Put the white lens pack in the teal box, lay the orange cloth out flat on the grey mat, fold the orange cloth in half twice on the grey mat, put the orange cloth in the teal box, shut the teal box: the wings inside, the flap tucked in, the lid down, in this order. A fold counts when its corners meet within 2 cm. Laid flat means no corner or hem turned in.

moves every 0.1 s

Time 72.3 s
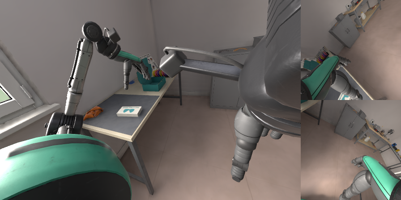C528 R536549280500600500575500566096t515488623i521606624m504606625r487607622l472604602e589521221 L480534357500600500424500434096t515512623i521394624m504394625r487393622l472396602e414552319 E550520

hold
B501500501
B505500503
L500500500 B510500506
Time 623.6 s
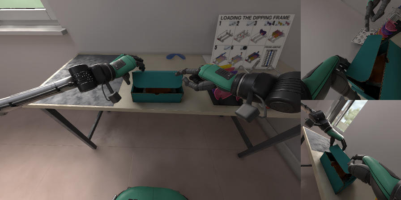C548 R535564321467585542447447566000t533581594i529612620m505540567r491537565l477537561e627543230 L485566349527575560434560455071t509512622i521426625m504427625r488426621l472424609e385547262 E503534

Rt500497500m500501497r499501494l501501494
R497501499t501497501r500500496
R493504499
R488506499t500499500
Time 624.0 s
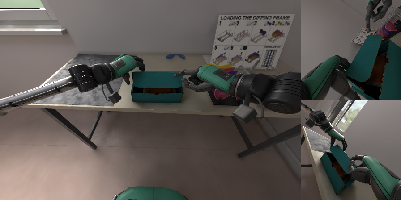C548 R533564321467585542447447566000t533579595i529610621m505541564r490538559l478538555e627544231 L485566349527575560434560455071t509512622i521426625m504427625r488426621l472424609e385547262 E503534

R483507498t499499500
R478509498
R475511498e489524519
R474511499 Le500497501
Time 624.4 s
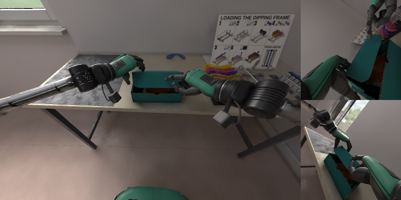C548 R524568320467585541447447566000t532578595i529610621m505541564r490537559l478538555e623553237 L485566349527575560434560455071t509512622i521426625m504427625r488426621l472424609e385547262 E503534

R475510501500500500500
R477509502
R478509502
R482508503 L500501500
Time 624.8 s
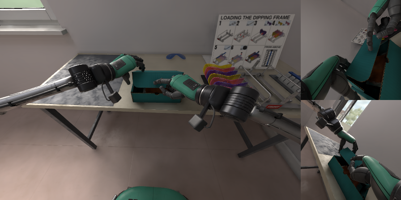C548 R514573321467585541447447566000t532578595i529610621m505541564r490537559l478538555e616564245 L485566349527575560434560455071t509512622i521426625m504427625r488426621l472424609e385546263 E503534

R488507504
R493507505 L500501499
R497507506 L500501498
R498506507 L500502498
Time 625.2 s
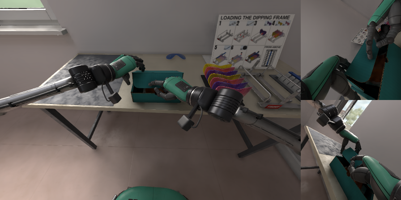C548 R510576323467585541447447566000t532578595i529610622m505541564r490537559l478538555e612568248 L485567348527575560434560455071t509512622i520425625m504427625r488426621l472424609e385546262 E503534

R499506507 L500502499
R500506505 L501503499
R500506504 L501503499
R500506504 L500502499
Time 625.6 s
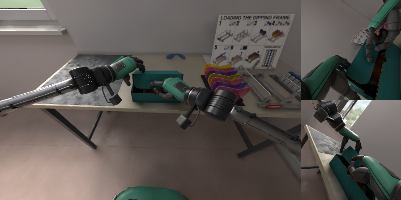C548 R510579326467585541447447566000t532578595i529609622m505541564r490537559l478538555e611569248 L485568348527575560434560455071t509512622i520425625m504427625r488426621l472424609e385547262 E503534

R500505504 L500502499
R501504503i499501499 L500502499
R501503502
R501503501
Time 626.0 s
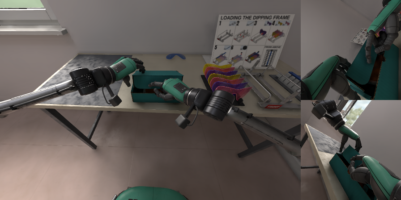C548 R510580327466585541447447566000t532578595i529610621m505541564r490537559l478538555e611569248 L485568348527575560434560455071t509512622i520425625m504427625r488426621l472424609e385547262 E503534

hold
hold
Ri498499501 L500500500
hold
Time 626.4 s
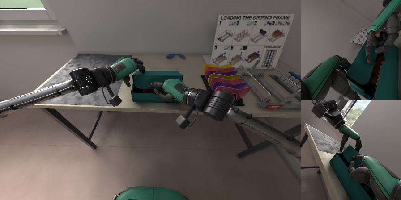C548 R510581327466585541447447566000t532578595i529611621m505541564r490537559l478538555e611569248 L485569348527575560434560455071t509513622i520425625m504427625r488426621l472424609e385547262 E503534

R500501500 L500501499
R500502499499501500500 L500502498
R499503498 L501503498
R499504497 L501505498
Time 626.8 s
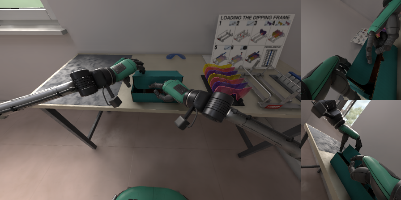C548 R510582326467585541447447566000t532578595i528609622m505541564r490537559l478538555e611570247 L485569347527575560434560455071t509513622i520425625m504427625r488426621l472424609e385548262 E503534

R499504497 L500506497
R500504497i499500500 L500506497
R500504497 L501507497
R500503498 L501507497
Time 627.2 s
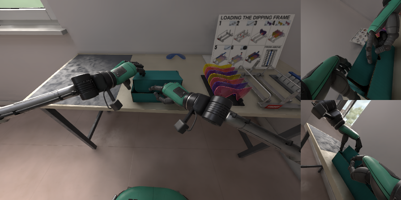C548 R510584325467585541447447567000t532578595i528608622m505541564r490537559l478538555e611571246 L485572346527575560434560455072t509513622i520425625m504427625r488426621l472424609e384549261 E503534

R500503499i500502499 L501506498
R500503499 L500506498
hold
Ri500502499
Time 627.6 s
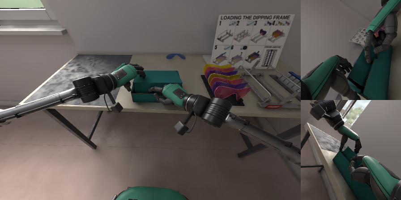C548 R510585324467585541447447567000t532578595i528609622m505541564r490537559l478538555e611571245 L485574345527575560434560455072t509513622i520425625m504427625r488426621l472424609e384550260 E503534

R500500500 L501501500
Ri500503499
Ri500502500
R501500498 L500502499500500502500
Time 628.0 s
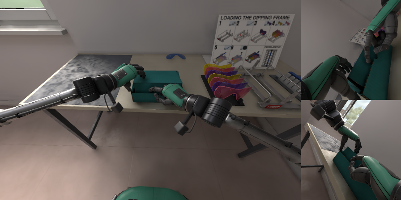C548 R510585324467585541447447567000t532578595i529610621m505541564r490537559l478538555e611571245 L485574345527575560434560455071t509513622i520425625m504427625r488426621l472424609e384550260 E503534

R501501497i500502499 L500503499500500503500
R501502496 L500503498500500503500
R501502495i500499500 L500504498500500504500
R502503496 L500505499500500504500
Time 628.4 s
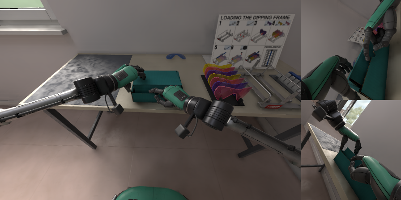C548 R510586322467585541447447567000t532578595i529611621m505541564r490537559l478538555e612571244 L485575345523576561431556455072t509513622i520424626m504427625r488426621l472424609e385550261 E503534

R502504497 L500505499500500503500
R502505497 L500505499500500503500
R502505497 L500505499500500504500
R502504497 L500505499500500504500
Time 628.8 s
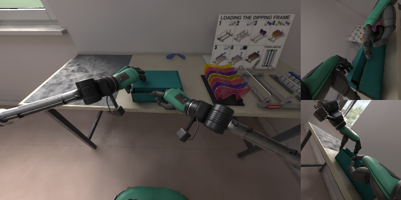C548 R511588321467585541447447567000t532578595i529610621m505541564r490537559l478538555e613571242 L485578344519577561428553455072t509513622i520424626m504427625r488426621l472424609e385550261 E503534

R501504497 L500505500500500503500
R501505498 L500504500500500502500
R501506499 L499503499500500502500
R501506500 L500504499
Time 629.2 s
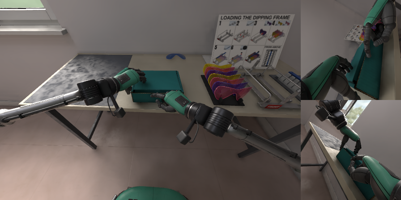C548 R512590320467585541447447567000t532578595i529610621m505541564r490537559l478538555e613572240 L485579344516578561426551455072t509513622i520424626m504427625r488426621l472424609e385550262 E503534

R500505500 L500504500500500501500
R500503499
L500501500500500501500
hold
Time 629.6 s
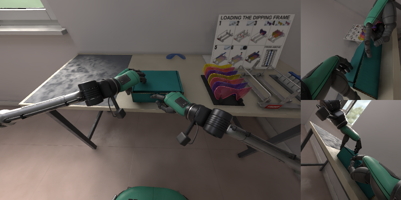C548 R512591320467585541447447567000t532578595i529610621m505541564r490537559l478538555e613572240 L485580344516578561426550455072t509513622i520424626m504427625r488426621l472424609e385550262 E503534

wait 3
L499501500
L499502499
L499503499
hold
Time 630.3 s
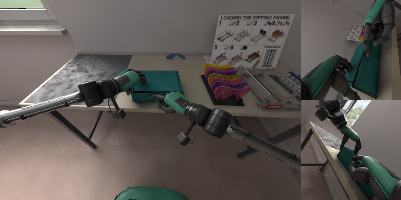C548 R512591320467585541447447567000t532578595i529610621m505541564r490537559l478538555e613572240 L485581344516578561426550455072t509513622i520423626m504427625r488426621l472424609e385551261 E503534

L499502500
L499502500
hold
hold
hold
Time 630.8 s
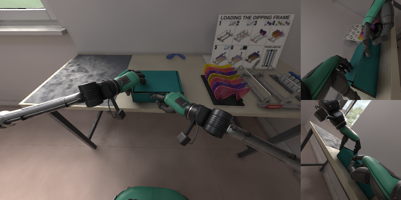C548 R512591320467585541447447567000t532578595i529610621m505541564r490537559l478538555e613572240 L484581344516578561426550455072t509513622i520423626m504427625r488426621l472424609e385551261 E503534

L500502500
L499503500
L499503501
L500504501
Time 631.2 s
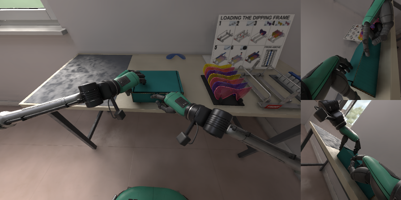C548 R512591320467585541447447567000t532578595i529610621m505541564r490537559l478538555e613572240 L484581344516577561426550456072t509513622i520423626m504427625r488426621l472424609e385551261 E503534

L500505501
L500500501500500500500
Li501504500
hold
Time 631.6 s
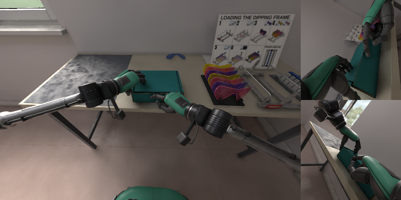C548 R512591320467585541447447567000t532578595i529610621m505541564r490537559l478538555e613572240 L484581344516577562426551456072t509513622i521424626m504427625r488426621l472424609e385551261 E503534

hold
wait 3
R500500501 L500502500499500501500
R500500503 L500503500
R500500504
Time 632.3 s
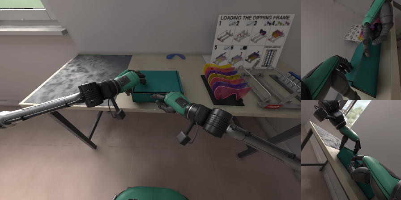C548 R512591321467585541447447567000t532578595i529610621m505541564r490537559l478538555e613572240 L484581344516577561426550456072t509513622i520423626m504427625r488426621l472424609e385551261 E503534

R501500505
R501499505
R501500505
R500500505
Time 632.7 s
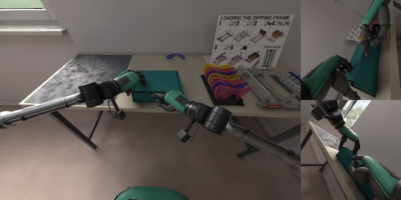C548 R512591322467585541447447566000t532578595i530608622m505541564r490537559l478538555e613572241 L484581344516577561426550456073t509513622i520423626m504427625r488426621l472424609e385551261 E503534

R500501505i498503499
R500501505
R500501505i497504499
hold
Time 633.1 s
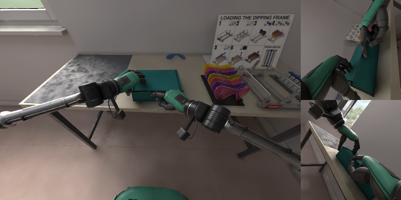C548 R512591324466585541447447566000t532578595i530608622m505541564r490537559l478538555e612572242 L484581344516577561426550456073t509513622i520422626m504427625r488426621l472424609e385551261 E503534

hold
Ri498504499
hold
hold
Ri499505498
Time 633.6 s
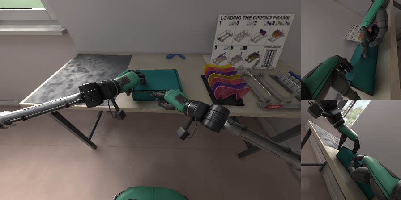C548 R512591324467585541447447566000t532578595i528610622m505541564r490537559l478538555e612572242 L484581344516577561426550456073t509513622i520422626m504427625r488426621l472424609e385551261 E503534

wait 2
L500503500
Ri499505497 L500505500
L500506500
L500506500
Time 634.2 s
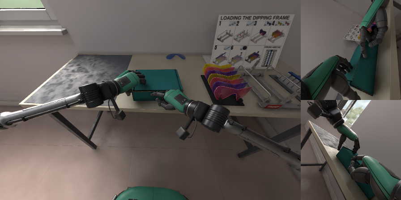C548 R512591324467585541447447566000t532578595i528610621m505541564r490537559l478538555e612572242 L484582344516577562426551456073t509513622i520422626m504427625r488426621l472424609e385552261 E503534

Ri500503498 L500507500
Ri500503499 Li501505500
Ri500502499 L500507501i501505500
L501508501
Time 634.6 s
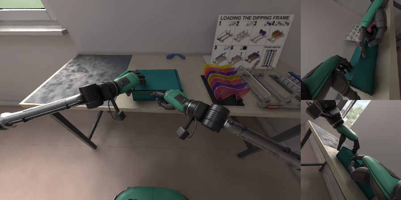C548 R512591324467585541447447566000t532578595i529611621m505541564r490537559l478538555e612572242 L484582344517577562426551456074t509513622i519421626m504427625r488426621l472424609e385552261 E503534

Ri499502500
hold
Li501504500
Ri500502499
hold
L500508501
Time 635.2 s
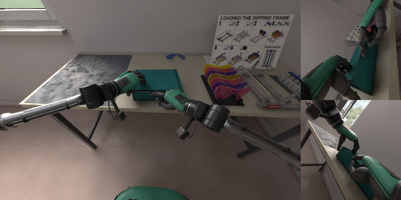C548 R512591324467585541447447566000t532578595i529611621m505541564r490537559l478538555e612572242 L484582344517577562426552456074t509513622i519421626m504427625r488426621l472424609e385552261 E503534

R501500503
R501500504 Li501503500
R501500504 L501509502
R501501504 Lm500502500
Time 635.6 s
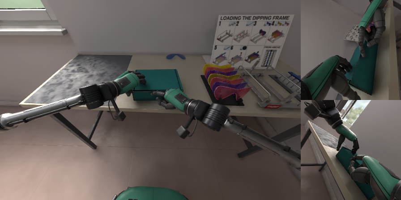C548 R512591325467585541447447566000t532578595i530609621m505541564r490537559l478538555e612572243 L484582344517576562426552457075t509513622i519420626m504426625r488426621l472424609e385552261 E503534

R501501504
R501501505
R500501505i498503499 L500508501
R500502505
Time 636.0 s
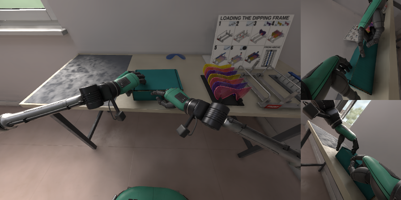C548 R512591326466585541447447566000t532578595i530609621m505541564r490537559l478538555e612572243 L484582344517576562426552456075t509513622i518419626m504426625r488426621l472424609e385552261 E503534

Ri497504499
R500501501500500500500 L500509501
hold
R500501502499501500500
hold
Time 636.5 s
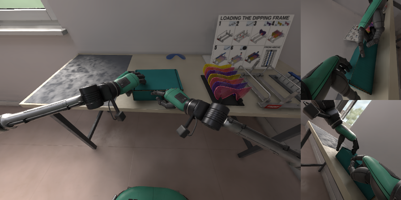C548 R512591326466584541447446566000t532578595i528610622m505541564r490537559l478538555e612572243 L484582344517576562426552457075t509513622i518419626m504425625r488426621l472424609e385552261 E503534

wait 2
R501501499 L500508501
R501500496 L500506501
R501499493499501500500 L501502501
R503495491i501499500 L500497500
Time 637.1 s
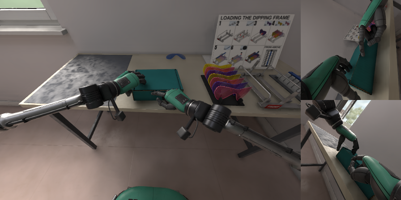C548 R513591323467585541447447566000t532578595i527613621m505541564r490537559l478538555e613572241 L484582344516577562426551456075t509513622i519420626m504426625r488426621l472424609e385552261 E503534

R510486491i502498501 L494485497i501503500
R516477491i502498501 L488474495m501500500
R519473493 L485471494t500499500
R519475496i500499500 L486476494m500499500
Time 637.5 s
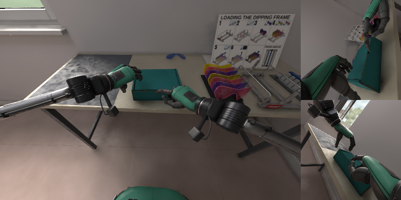C548 R519582320467585541448447567000t532578595i529611621m505541564r490537559l478538555e619563238 L480573342516578561426550456072t509512622i520423626m505428625r488426621l472424609e382546258 E503534

R512485499 L492486497
hold
hold
hold
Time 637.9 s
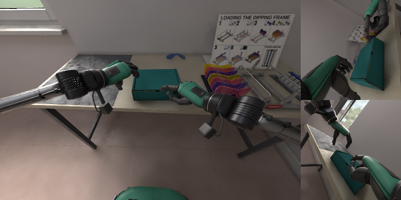C548 R522578319467585541447447567000t532578595i529610621m505541564r490537559l478538555e621559236 L478570341516578561426550455072t509511622i520423626m504427625r488426621l472424609e380543256 E503534

hold
hold
R505496501500501500500 L495497500500499499500t506487502i501485499m500482500r500484501l500482498
R510492502501502500500 L490494500500498498500t506493502i501479499m500477500r500483501l500478496
R514487503501503500500 L484491499500498497500t505501501i501478499m500478501r500478500l500477494
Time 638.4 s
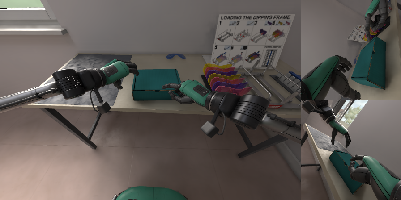C548 R524577320467585542449447567000t532578595i529610621m505541564r490537559l478538555e622557235 L476568341516578561427551455077t513503624i520410626m504413626r488414623l472410608e379543254 E503534

R517484504501504501500 L479489498499497496500t502509499i501487499m500481499r500481499l500487494
R521479507502505501500 L473486498499496495500l500492496
R525475508502506501500 L469484498499496495500i500496499m500492499r500492499
R526473508502506501500 L468483499499495495500r500496500
